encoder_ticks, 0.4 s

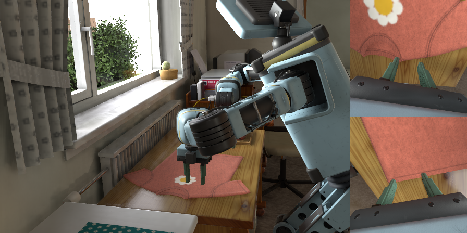R joints 109 38 -104 128 73 -79 4, 356 -135 62, -1 0 -100, 100 -4 -1, 61. L joints 100 61 -92 128 72 -81 -24, 380 255 64, 0 -1 -100, -100 6 0, 45. Torso joints 396. Base. Camera 37 1337 586, 34 -91 -25, -94 -34 -5
3286,2484,865,3502,2878,1147,2094,61,3180,2740,998,3504,2866,1126,1770,45,396,0,0,2048

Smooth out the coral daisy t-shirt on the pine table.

3253,2481,822,3480,2815,1187,2097,45,3143,2721,963,3481,2809,1168,1782,45,396,0,0,2048
